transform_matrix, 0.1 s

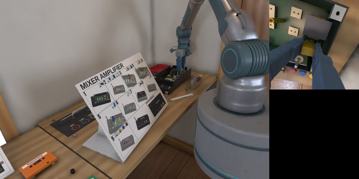R 449 -413 852, 0 0 -100, 2 -100 0, 26. Base. Camera -46 691 1282, 58 -69 -43, -78 -62 -7
matrix: 1.000 0.024 0.000 0.449 0.024 -1.000 0.003 -0.413 0.000 -0.003 -1.000 0.852; gripper: 0.026
base: 0.000 0.000 0.000

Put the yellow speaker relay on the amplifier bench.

matrix: 1.000 0.024 0.001 0.448 0.024 -1.000 0.002 -0.414 0.001 -0.002 -1.000 0.870; gripper: 0.000
